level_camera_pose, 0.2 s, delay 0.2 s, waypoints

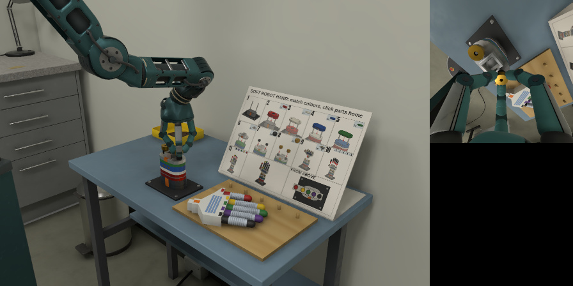R -108 457 1071, 0 100 -1, 92 -1 -40, 18, tips 0 -17 152, 15 9 152, -15 9 152. Base. Camera 590, 0 38 93, 100 1 0
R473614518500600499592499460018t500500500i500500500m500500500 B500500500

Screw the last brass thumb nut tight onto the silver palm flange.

R473614518500600500523500403003t500516492i481489489m520488488
